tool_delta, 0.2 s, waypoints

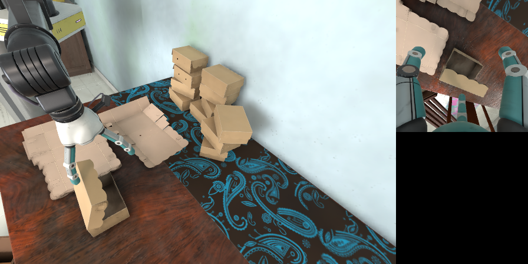R -213 419 314, 13 99 9, 60 0 -80, 142, tips 0 -82 147, 71 41 147, -71 41 147. Camera 616, 8 70 71, 99 -12 0

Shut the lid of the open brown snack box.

R496500525
